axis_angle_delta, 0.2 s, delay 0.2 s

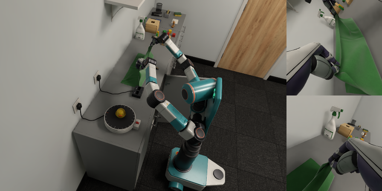R 601 -678 1027, 39 0 -92, 25 -96 11, 0, tips 14 45 121, 24 51 120, 6 54 123, -8 29 64, -17 31 57. L 602 -297 1026, 39 0 -92, -33 93 -14, 0, tips 15 -42 122, 22 -53 121, 4 -49 123, -12 -48 120, -27 -50 106. Camera 303 941 2086, 13 -66 -74, -95 -28 9

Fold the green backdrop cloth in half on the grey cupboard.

right position: 3.6 0.3 -3.5; rotation: -0.24 -0.85 0.46 2.3; thumb: 0.8 3.9 -2.7; index: -0.7 -2.0 -1.0; middle: -0.2 -2.1 -1.3; ring: 0.0 0.0 -0.1; little: 0.1 0.0 0.1
left position: 3.6 0.4 -3.4; rotation: -0.20 -0.88 0.42 3.1; gripper: 0.0; thumb: 0.8 -4.1 -2.9; index: -0.3 2.5 -1.2; middle: 0.2 1.4 -0.8
